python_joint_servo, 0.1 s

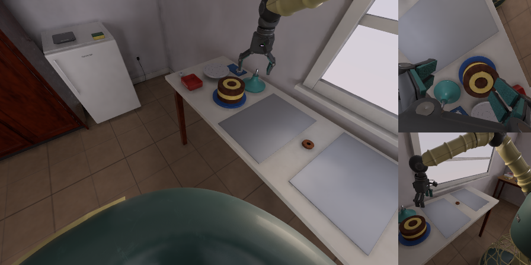R joints 132 -3 37 76 -28 -64 30, 822 116 222, 1 0 -100, -20 98 0, 112. Torso joints 580. Camera 117 34 601, 55 28 -79, 46 -89 0
arm.servo_j([2.301, -0.059, 0.651, 1.319, -0.486, -1.119, 0.526])
arm.gripper.move(0.112)
torso.move(0.580)

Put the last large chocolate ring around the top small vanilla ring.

arm.servo_j([2.320, -0.043, 0.649, 1.351, -0.484, -1.117, 0.526])
